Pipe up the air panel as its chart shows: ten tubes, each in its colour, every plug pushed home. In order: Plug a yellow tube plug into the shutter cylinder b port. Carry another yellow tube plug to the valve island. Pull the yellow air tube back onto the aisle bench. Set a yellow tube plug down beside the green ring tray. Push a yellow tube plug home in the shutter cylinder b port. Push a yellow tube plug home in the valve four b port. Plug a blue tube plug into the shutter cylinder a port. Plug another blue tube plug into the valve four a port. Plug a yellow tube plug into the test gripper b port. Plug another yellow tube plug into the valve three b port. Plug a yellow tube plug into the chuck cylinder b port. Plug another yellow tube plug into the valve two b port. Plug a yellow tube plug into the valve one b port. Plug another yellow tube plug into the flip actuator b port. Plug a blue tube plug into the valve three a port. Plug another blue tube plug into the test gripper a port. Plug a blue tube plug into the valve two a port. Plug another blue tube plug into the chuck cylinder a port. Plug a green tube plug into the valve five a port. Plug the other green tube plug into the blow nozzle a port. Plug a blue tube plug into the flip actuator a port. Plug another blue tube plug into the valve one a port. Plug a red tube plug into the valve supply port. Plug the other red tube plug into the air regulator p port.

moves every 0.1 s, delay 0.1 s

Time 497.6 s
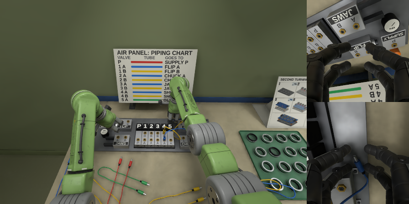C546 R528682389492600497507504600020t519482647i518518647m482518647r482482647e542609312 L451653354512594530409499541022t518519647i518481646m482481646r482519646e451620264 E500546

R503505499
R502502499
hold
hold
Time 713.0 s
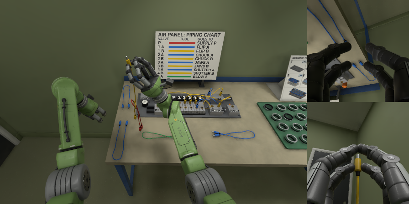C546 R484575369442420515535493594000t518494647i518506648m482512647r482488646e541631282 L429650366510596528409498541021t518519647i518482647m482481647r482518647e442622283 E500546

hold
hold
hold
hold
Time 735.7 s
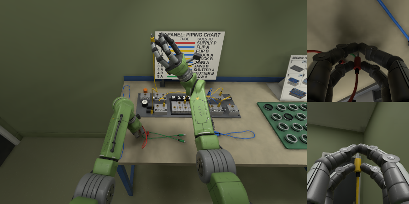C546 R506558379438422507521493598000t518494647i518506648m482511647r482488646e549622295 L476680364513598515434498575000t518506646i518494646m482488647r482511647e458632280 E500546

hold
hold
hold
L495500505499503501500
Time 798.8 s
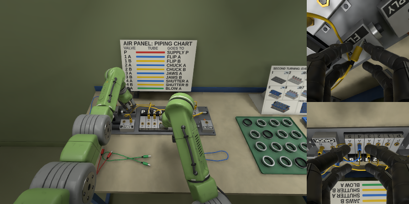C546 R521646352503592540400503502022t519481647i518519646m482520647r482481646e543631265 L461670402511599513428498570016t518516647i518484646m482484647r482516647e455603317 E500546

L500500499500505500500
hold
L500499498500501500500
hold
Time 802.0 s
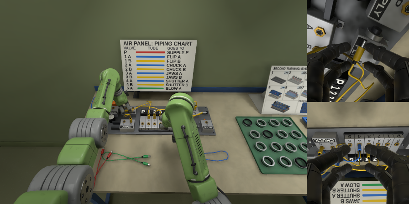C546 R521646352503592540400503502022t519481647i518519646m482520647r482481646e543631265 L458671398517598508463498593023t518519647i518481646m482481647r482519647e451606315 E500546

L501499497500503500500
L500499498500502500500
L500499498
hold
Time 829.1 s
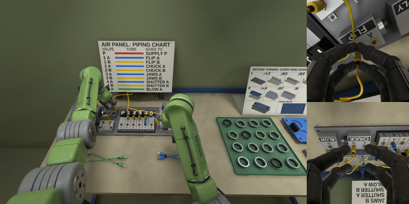C546 R521647352503592540400503502022t519481647i518519646m482520647r482481646e543632265 L434667401510598517417499556000t518503646i518492646m482492647r482508646e442608314 E500546

L500501498t500489495i500515493m500517492r500484492
L500504498t500488494i500516492m500518491r500482491
L500506498t500487493i500518491m500519490r500481490
L500507498t500487493i500519490m500521489r500480490
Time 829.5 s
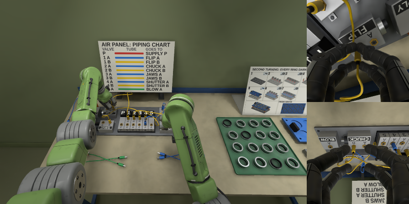C546 R521647352503592540400503502022t519481647i518519646m482520647r482481646e543632265 L434668401510598517417498556000t518503646i518492646m482492647r482508646e441609315 E500546

L500508498t500486492i500520489m500522488r500479489
L500509497t500485492i500521489m500523488r500478488
L500511497t500484491i500522488m500524487r500476487
L500512497i500524487m500525486r500475486
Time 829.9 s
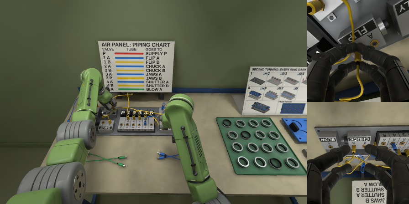C546 R521647352503592540400503502022t519481647i518519646m482520647r482481646e543632265 L434669401510598518417498556000t518503646i518492646m482493646r482508646e441609315 E500546

L500513497t500483490i500525486m500526485r500474485
L500513496t500482489i500526485m500527484r500473484
L499514495t500481489i500527484m500528484r500473484
Li500528484m500528484r500472484
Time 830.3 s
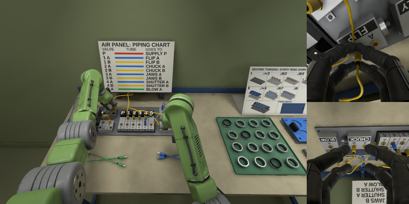C546 R521647353503592540400503502022t519481647i518519646m482520647r482481646e543632265 L434670402510598519417498556000t518502646i518492646m482493646r482507645e441609315 E500546

Lt500480488i500529483m500529483r500471483
Lt500479487i500530481m500530481r500470482
Li500531481m500531481r500469481
L498511494t500478486i500532479m500532479r500468480
L498509494t500477485i500533478m500533478r500468479
L498507495t500476485i500534478m500534478r500467478
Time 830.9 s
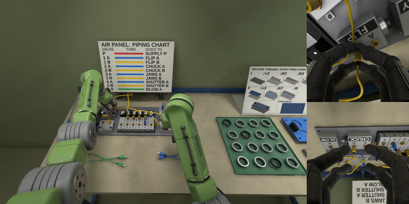C546 R521647353503592540400502502022t519481647i518519646m482520647r482481646e542632266 L434671402510598519417498556000t518502646i518492646m482494645r482506645e441610315 E500546

L498505495t500476484i500535476m500535476r500466477
L498502495m500532478
L499500495
L499499495t500479487i500532480m500529482r500472482
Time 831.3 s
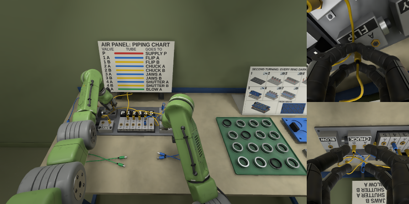C546 R521647352503592540400503502022t519481647i518519646m482520647r482481646e543631265 L434670401510598518417498556000t518502646i518493646m482496644r482504644e441609314 E500546

Lt500493494i500517490m500514492r500486492
L498500496t500508500i500499499m500495501r500505501
Lt500513501i500491501m500488502r500512502
hold
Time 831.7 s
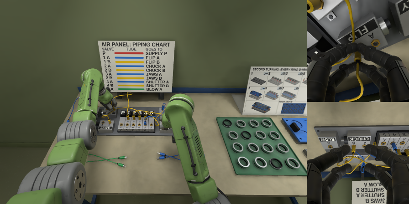C546 R521647352503592540400503502022t519481647i518519646m482520647r482481646e543631264 L435670401510598518417498556000t518505645i518493645m482495645r482505644e442609314 E500546

Lm500490502
hold
Lt500501500m500499500
hold
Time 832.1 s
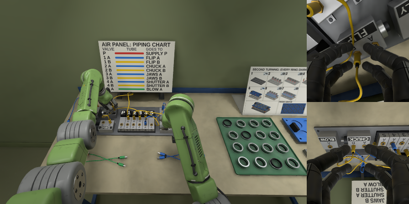C546 R521647352503592540400503502022t519481647i518519646m482520647r482481646e543631265 L434670401510598517417499556015t518516647i518484647m482483647r482516646e442609315 E500546

hold
hold
hold
L501502497
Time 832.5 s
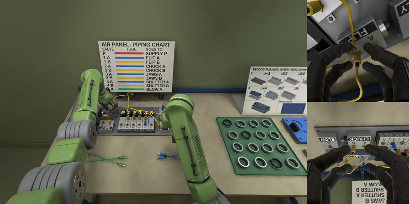C546 R521647352503592540400503502022t519481647i518519646m482520647r482481646e543631265 L434670401510598517417499556016t518516647i518484647m482483647r482516646e442609314 E500546

L501505496t500497500i500503500m500503500r500498500
Lt500495500i500505500m500505500r500495500
L500501498t500495500i500505500m500505500
Lt500495500i500505500m500505500r500498500
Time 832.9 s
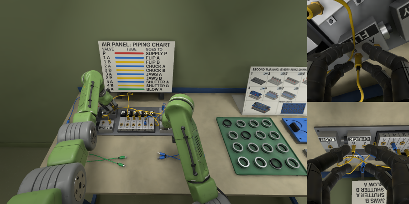C546 R521647352503592540400503502022t519481647i518519646m482520647r482481646e543631265 L434672400510598517417498556009t518512647i518487647m482487647r482514647e442610314 E500546

Lt500495500i500505500m500501500r500501500
Lt500495500i500505500
Lt500495500i500505500
Lt500498499i500503498m500506498r500495498
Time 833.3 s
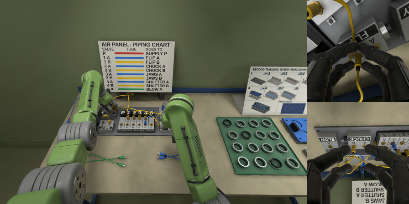C546 R521647352503592540400503502022t519481647i518519646m482520647r482481646e543631265 L434672400510598517417499556000t518506647i518492647m482487647r482515647e442610314 E500546

Lt500495497i500509495m500512496r500488496
Lt500490494i500516491m500518492r500482492
Lt500488493i500518490m500521490r500480491
Lt500489494i500517491
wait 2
L501496498
L501495498
hold
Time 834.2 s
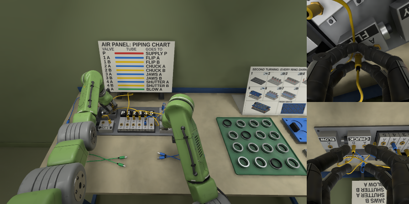C546 R521647352503592540400503502022t519481647i518519646m482520647r482481646e543631264 L434672400510598517417499556000t518505645i518494645m482490647r482512646e442610314 E500546

L500495499
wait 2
L501496498
L501497498m500519490
L501498498t500495497i500510495m500513494r500487494
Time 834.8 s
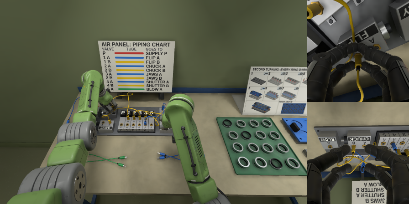C546 R521647352503592540400503502022t519481647i518519646m482520647r482481646e543631264 L434672400510598516417499556000t518505645i518494645m482490647r482512646e442610313 E500546

Lt500506500i500497499m500501498r500498498
Lt500513501i500488501m500493500r500506500
Lt500512501i500487502m500491500r500507500
Lm500491500r500507501
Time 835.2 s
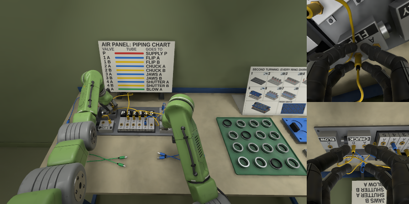C546 R521647352503592540400503502022t519481647i518519646m482520647r482481646e543632264 L434671400510598517417498556010t518514646i518488645m482486646r482515646e442610314 E500546

Lm500496500r500503500
Li500498500
Lm500501500r500499500
hold
hold
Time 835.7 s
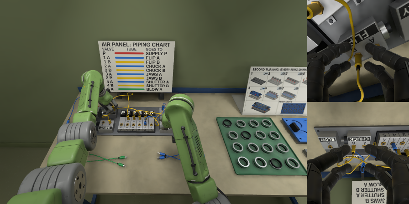C546 R521647352503592540400503502022t519481647i518519646m482520647r482481646e543632264 L434672400510598517417499556022t518519646i518481647m482480646r482519646e442610314 E500546

L499496496501500500500
L497492493502500499500
L494488489502500499500
L493485487502500498500
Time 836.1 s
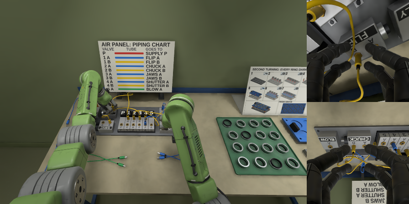C546 R521647352503592540400503502022t519481647i518519646m482520647r482481646e543632264 L433670398510598519417498556022t518519646i518481647m482481646r482519647e441612312 E500546

L492483488502499498500
L491483489
L491483490501499500500
L491483489501498500500
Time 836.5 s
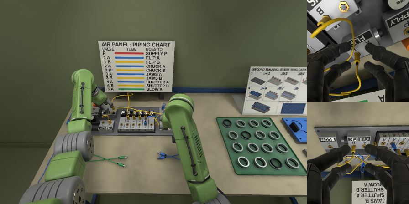C546 R521647352503592540400503502022t519481647i518519646m482520647r482481646e543632265 L430663394512597521416498555022t518519646i518481647m482481646r482519647e440615308 E500546

L493482488501498499500
L495482486
L498484484501500499500
L501486483501500499500
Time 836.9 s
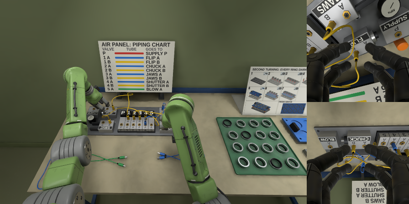C546 R521647352503592540400503502022t519481647i518519646m482520647r482481646e543631265 L427656389512596524415498553022t518519646i518481647m482481646r482519647e438617304 E500546

L503487482501500498500
L504488481501501498500
L505489481502501499500
L506490481502501499500
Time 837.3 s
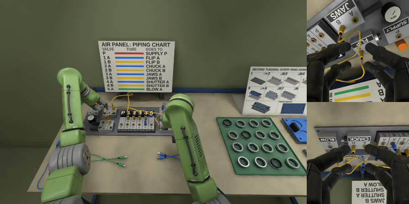C546 R521647352503592540400503502022t519481647i518519646m482520647r482481646e543631265 L428651382514596526415498553022t518519646i518481647m482481646r482519647e438619298 E500546

L507491480501501498500
L508492480501501498500e502507488
L509493481501501498500
L510494482501501498500
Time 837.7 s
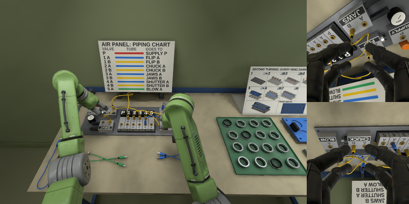C546 R521647352503592540400503502022t519481647i518519646m482520647r482481646e543631265 L430647375516594529416498554022t518519646i518481647m482481646r482519647e440622291 E500546

L510495482501501499500
L510497483501502499500
L509497487501502499500
L506498490
